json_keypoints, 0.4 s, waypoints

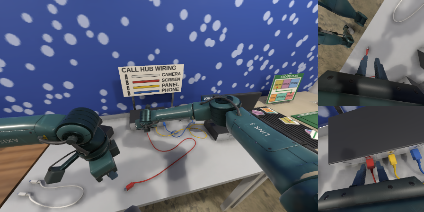R 615 -40 37, 57 0 -82, 0 -100 0, 30. L 324 93 141, 4 -8 -100, 92 40 0, 21. Base. Camera 117 -18 503, 83 -17 -53, -20 -98 0
{"right": {"points": [545.6, -40.4, 135.4, 614.5, -15.3, 37.3, 614.6, -65.1, 37.2]}, "left": {"points": [319.7, 103.2, 260.2, 342.9, 101.5, 140.7, 305.5, 85.3, 140.7]}, "base": [0.0, 0.0, 0.000]}

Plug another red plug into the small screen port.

{"right": {"points": [530.1, -41.2, 154.4, 599.0, -16.1, 56.2, 599.1, -65.9, 56.2]}, "left": {"points": [317.7, 98.5, 246.2, 340.9, 96.8, 126.7, 303.5, 80.6, 126.6]}}
